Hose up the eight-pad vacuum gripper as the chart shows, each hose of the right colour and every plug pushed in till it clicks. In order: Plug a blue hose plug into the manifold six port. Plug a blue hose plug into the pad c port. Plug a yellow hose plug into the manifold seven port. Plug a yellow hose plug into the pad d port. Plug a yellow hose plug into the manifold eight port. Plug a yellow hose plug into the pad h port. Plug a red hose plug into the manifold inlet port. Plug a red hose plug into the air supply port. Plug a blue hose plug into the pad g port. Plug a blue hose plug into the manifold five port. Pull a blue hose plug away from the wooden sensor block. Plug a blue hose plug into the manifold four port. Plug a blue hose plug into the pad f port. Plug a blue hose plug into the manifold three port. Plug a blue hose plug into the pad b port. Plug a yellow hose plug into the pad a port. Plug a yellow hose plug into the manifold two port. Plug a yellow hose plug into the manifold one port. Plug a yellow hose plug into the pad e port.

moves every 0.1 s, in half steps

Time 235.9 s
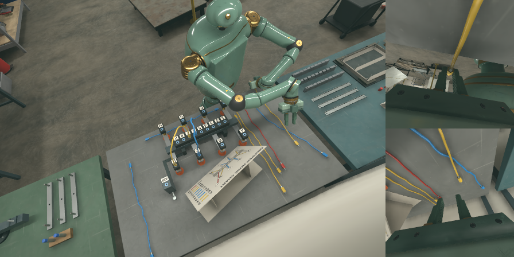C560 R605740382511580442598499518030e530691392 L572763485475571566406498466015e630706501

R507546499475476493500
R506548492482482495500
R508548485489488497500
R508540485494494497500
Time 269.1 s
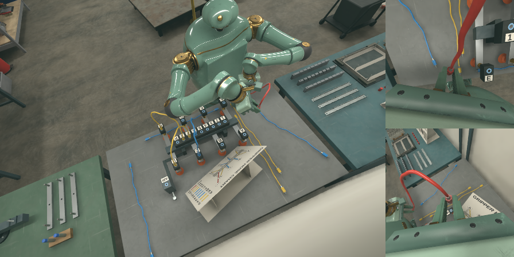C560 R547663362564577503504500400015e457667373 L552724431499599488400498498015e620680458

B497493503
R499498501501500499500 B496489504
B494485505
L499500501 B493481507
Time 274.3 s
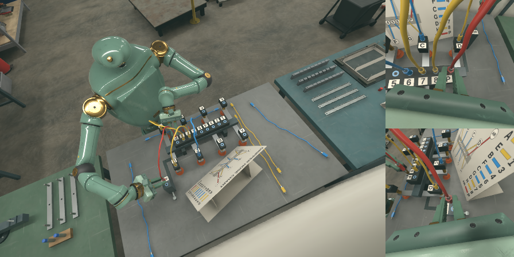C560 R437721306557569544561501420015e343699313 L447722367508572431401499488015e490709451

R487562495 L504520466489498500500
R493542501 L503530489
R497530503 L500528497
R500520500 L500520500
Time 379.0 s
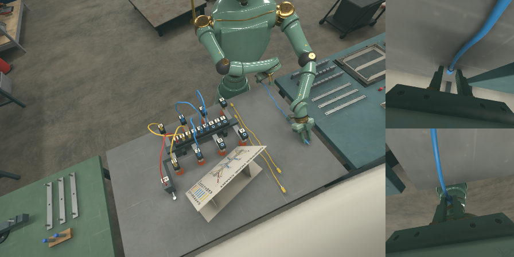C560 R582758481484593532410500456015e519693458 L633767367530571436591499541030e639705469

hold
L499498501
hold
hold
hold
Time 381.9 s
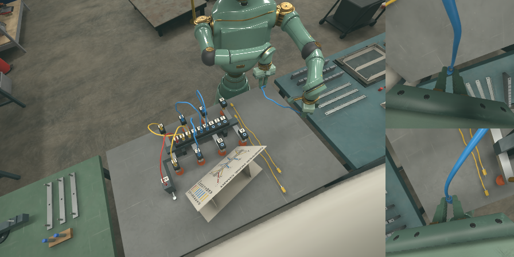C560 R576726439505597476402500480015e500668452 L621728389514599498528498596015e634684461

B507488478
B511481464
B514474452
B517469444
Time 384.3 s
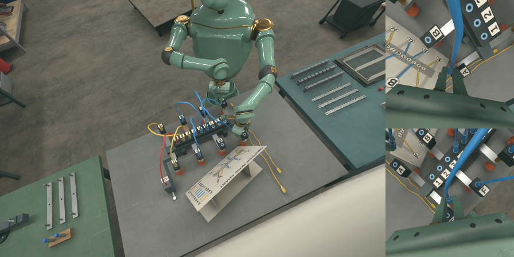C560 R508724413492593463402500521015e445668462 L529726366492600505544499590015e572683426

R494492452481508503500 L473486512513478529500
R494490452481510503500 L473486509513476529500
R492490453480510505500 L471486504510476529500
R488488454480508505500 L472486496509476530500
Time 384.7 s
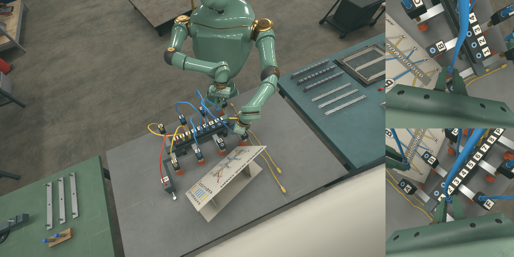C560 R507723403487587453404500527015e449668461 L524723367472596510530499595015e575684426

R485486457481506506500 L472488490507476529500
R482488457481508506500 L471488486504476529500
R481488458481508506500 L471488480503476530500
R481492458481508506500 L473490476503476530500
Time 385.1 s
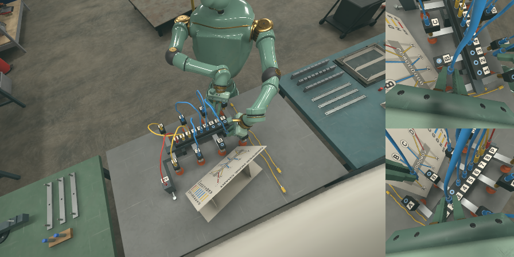C560 R502720392479578441406500533015e451669461 L517721363448585506510499599015e577687426

R481498458481508506500 L472492472502474528500
R483516464483506505500 L470496470499474528500
R487532474486506505500 L473504473497474527500
R493538487 L482522481498480521500
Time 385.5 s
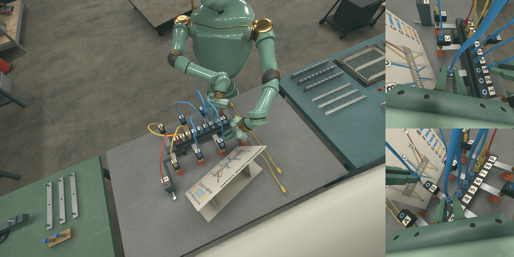C560 R499724385473571434408500538015e453673460 L512721357432573495492499600015e578692427

R499534499 L491538490498488513500
R500526503 L494538497498494507500
R500516503 L497528503
R500508503 L500518503
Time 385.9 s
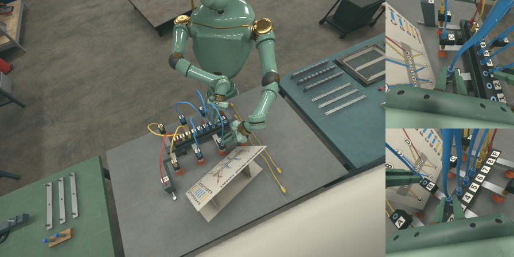C560 R499729385473570434408501538015e454676460 L511729356429570492488499599015e579698428

R500504500 L499510501
hold
hold
R500498503
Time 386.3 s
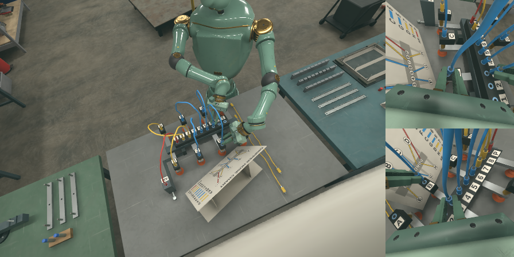C560 R499730385473570434408501538015e454677460 L511730356429570492488499599015e579699428

hold
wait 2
R499498501
L499498501
hold
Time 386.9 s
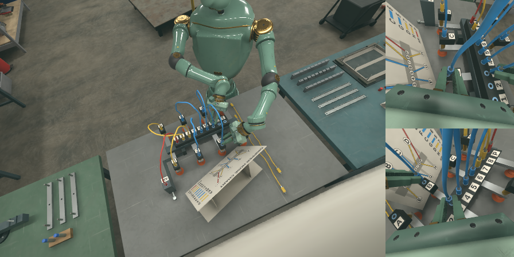C560 R499730385473570434408501538015e453677460 L511730356429570492488499599015e579698428

hold
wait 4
R500504500 L503500500
R500506500 L504500499
R501508501 L503504497
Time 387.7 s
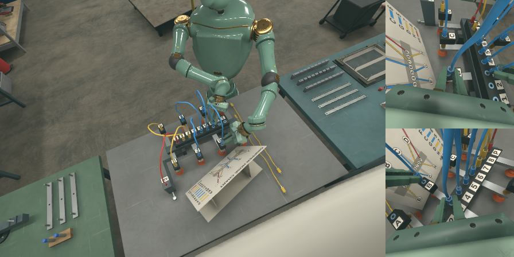C560 R499731385473570434408500538015e454677460 L511730356429570492488499599015e579698428

R501508501 L500506500
R501510501 L500508500
R500510500 L501510501
R501508501
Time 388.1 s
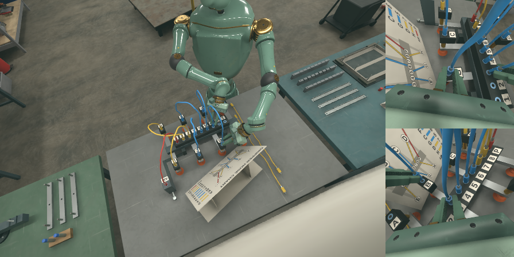C560 R499732385473570434408500538015e454678460 L511732356429570492488499599015e578699429

hold
hold
R501510501 L501508499
R501520501 L500516500
R501524501 L500522500
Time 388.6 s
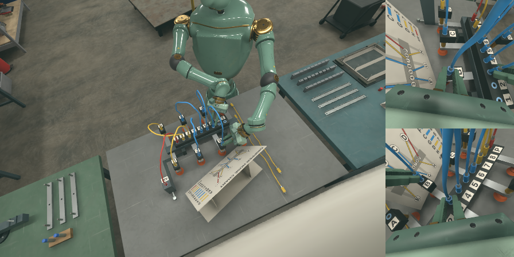C560 R499734385473570434408500538015e454679460 L511733356429570492488499599015e578699429

R503522500 L500522500
R503522500 L500520500
R503514500 L500514500
R501506501 L500502500
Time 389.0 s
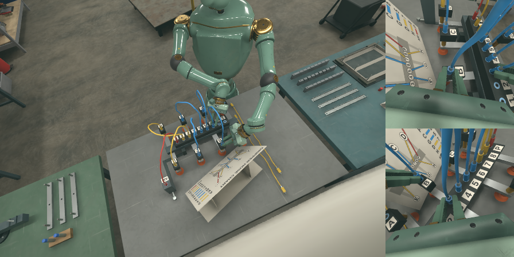C560 R499735385472569433408500538015e455680460 L511735356428569491488500599015e578700429

R501500501 L499494499
R500498503
hold
L501492499
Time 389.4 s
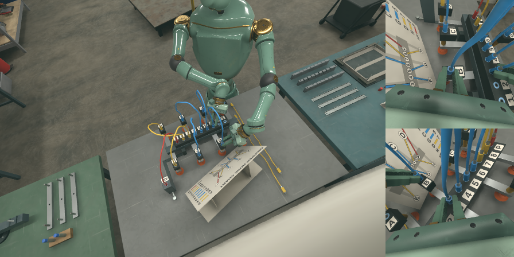C560 R499735385473570434408501538015e454680460 L511735356429570492488499599015e577700429

hold
hold
hold
R500498503500500500515 L500492500497500500515
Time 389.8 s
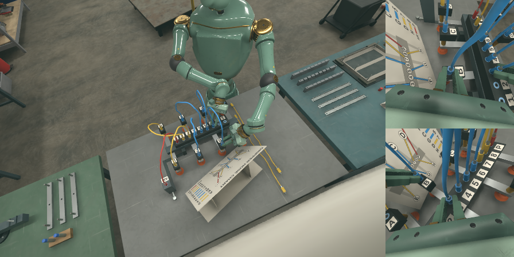C560 R499735385473570434408501538015e454680460 L511735356429570493488499599015e577700429

hold
L500496500
hold
R503494506 L501496501
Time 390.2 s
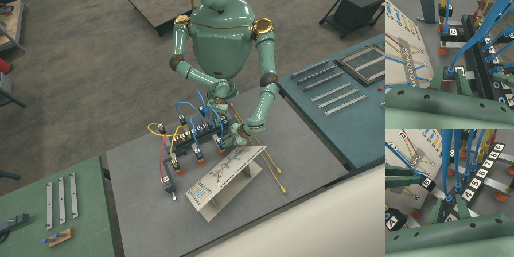C560 R499735385473570434408501538030e454680460 L511734356429570492488500599030e577699429

R516468529503496500500 L514484503
R527444554504492499500 L527472505
R530454559509482498500 L534464510
R526478552513474496500e467476506 L532464514500498497500e545492502
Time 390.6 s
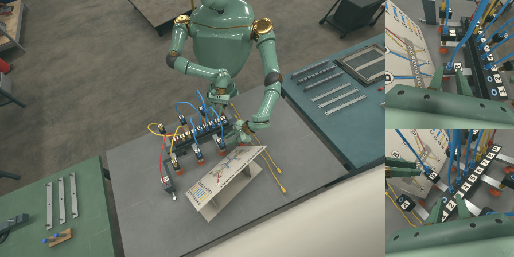C560 R504727395481574435404500529030e450675461 L517728357430571491488500599030e583699429

R521496543516468496500 L520468522500496494500
R518504540517466498500 L511472533500494492500
R515508537517468498500 L502484541503494489500
R514510533517468498500 L494490546505494487500
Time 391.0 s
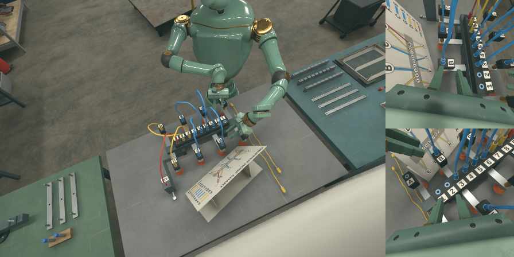C560 R508727403495580441400500508030e443674462 L519723363434575489484500599030e593699430

R511512530517468501500 L487496548503494486500
R511510530517468501500 L482498546502492487500
R512506527517468501500 L484498545503492489500
R510502526515468502500 L488498543505492487500
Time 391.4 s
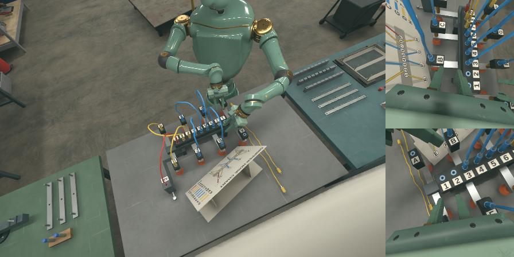C560 R511730409508587452401500483030e438676464 L516723373443581487477500597030e596698431

R509498522514466503500 L493498539505490487500
R503494519515466505500 L498498537503490489500
R502488514515468505500 L504500531503490489500
R502484511514468506500 L509502527503488489500
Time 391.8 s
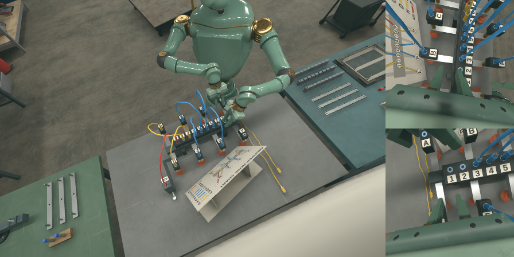C560 R512728414516593467410500456030e436676464 L515723381452586484468500595030e598696431

R501480510512466508500 L513498520505486490500
R497476506512466508500 L518498516505486490500
R496474501511468506500 L522498512503486492500
R494472500510468507500 L525498510505486493500
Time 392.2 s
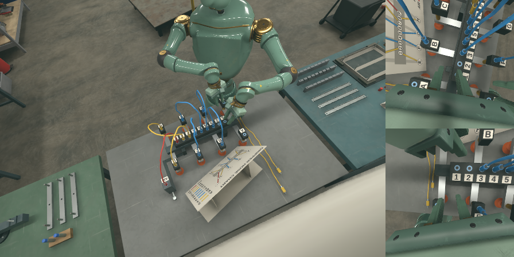C560 R512724415518596479424500435030e437674464 L519723385460590482458500591030e601694431

R496466498509466510500 L529498508505486493500
R496462496509466510500 L529500508505486493500
R493460493509466510500 L529500506503486494500
R491460490507466510500 L531498504503484494500
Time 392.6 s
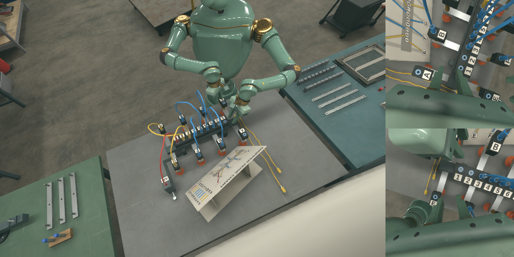C560 R510715414515598490443500418030e442669463 L526723386466592480448500586030e604691432

R491460490505466512500 L531498504505484493500
R491458490505466512500 L531500504505484493500
R491458487505468512500 L531500504504486496500
R492464488505470512500 L529500506504486496500
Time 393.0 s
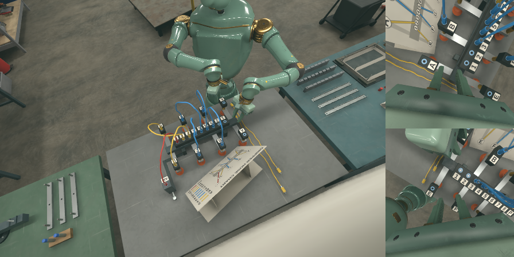C560 R508707411508600497466500406030e449664462 L533723387472594479439499579030e608689433

R497478494502482509500 L518498505
R499492499500494503500
L500498500
R499500501
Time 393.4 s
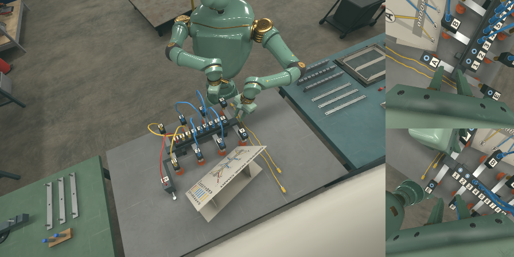C560 R508705411506600498471500404030e452662462 L534723387473594480437499578030e610688433

hold
B501499506
B503499517
B504498529
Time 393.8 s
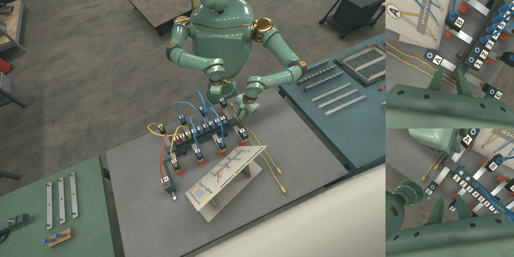C560 R511705410506600498474500403030e453662459 L539723387474594479434499575030e611688435

B506498541
B508497552
B509497560
B510497567
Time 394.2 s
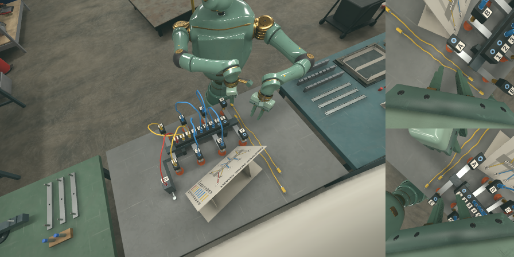C560 R527705407506600499488500401030e464662447 L557723388477594475424499565030e624688446

B510496572
B511496576
B511496577
B511496577
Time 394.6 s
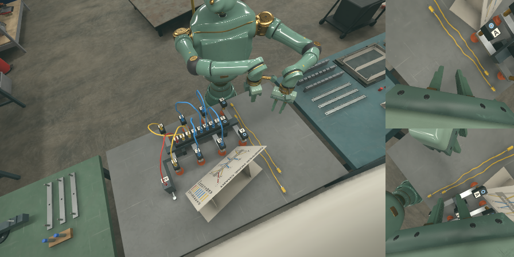C560 R557705407506600501513500401030e482662432 L590723396484594470410499544030e638688467

B511497573
B510497568
B509497561
B508497552
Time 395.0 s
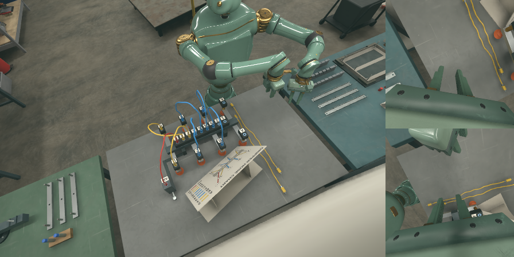C560 R579705413506600502532500405030e502662422 L614723409490594468403499526030e647688488

B506497542
B504498530
B503499518
hold
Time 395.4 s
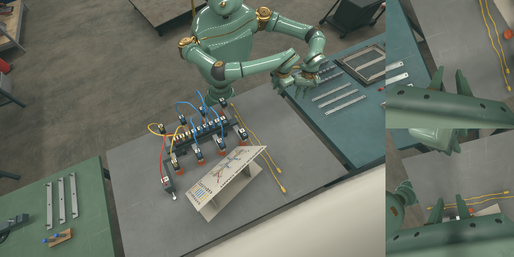C560 R587705416505600503540500408030e511662418 L623723415493594467402499518030e650688498

hold
hold
hold
hold
R499494496499494501500 L473520527507498499500
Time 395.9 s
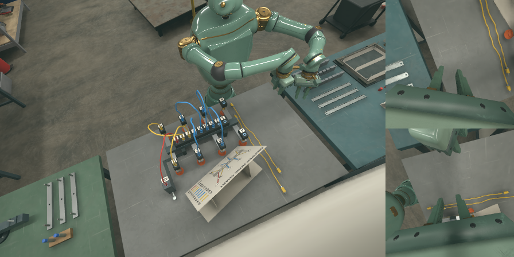C560 R587705416506600503540500408030e512662418 L623723415493594467402499518030e650688499

R498488491498488504500 L445542556514496498500
R495486491498486504500 L436552569517494498500
R495486494496486504500 L437554574517494498500
R495488491496486504500 L436554572517496498500
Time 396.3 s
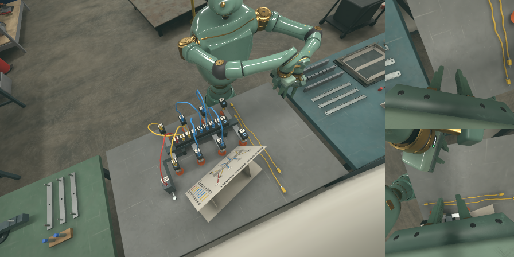C560 R586703414503600502547500412030e513661420 L612731426495597476401499515030e650690500

R496488490498486504500 L430554569518496499500
R496486490498488504500 L428554569520494498500
R495484488496488504500 L428554569520494498500
R493486490496486504500 L425552566521492500500
